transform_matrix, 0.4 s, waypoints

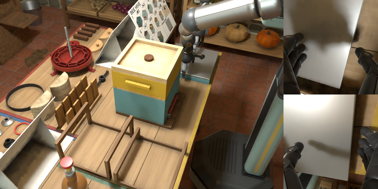R 383 -350 63, 2 23 -97, -9 -97 -23, 110, tips 0 -65 145, 23 63 147, 0 63 147, -23 63 147. L 407 -135 59, -2 -25 -97, 9 96 -25, 99, tips 0 59 145, 23 -58 147, 0 -57 147, -23 -58 147. Base. Camera 285 1189 1084, 21 -69 -69, -96 -28 -1
right matrix: 0.996 -0.089 0.024 0.383 -0.092 -0.970 0.226 -0.350 0.003 -0.227 -0.974 0.063; gripper: 0.110; thumb: 0.000 -0.065 0.145; index: 0.023 0.063 0.147; middle: 0.000 0.063 0.147; ring: -0.023 0.063 0.147
left matrix: -0.996 0.089 -0.025 0.407 0.092 0.964 -0.249 -0.135 0.002 -0.250 -0.968 0.059; gripper: 0.099; thumb: 0.000 0.059 0.145; index: 0.023 -0.058 0.147; middle: 0.000 -0.057 0.147; ring: -0.023 -0.058 0.147
base: 0.000 0.000 0.000

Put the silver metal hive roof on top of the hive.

right matrix: 0.996 -0.090 0.026 0.384 -0.094 -0.970 0.224 -0.332 0.006 -0.225 -0.974 0.055; thumb: 0.000 -0.064 0.145
left matrix: -0.997 0.082 -0.015 0.404 0.083 0.966 -0.245 -0.157 -0.006 -0.246 -0.969 0.051; index: 0.023 -0.057 0.146; ring: -0.023 -0.057 0.147
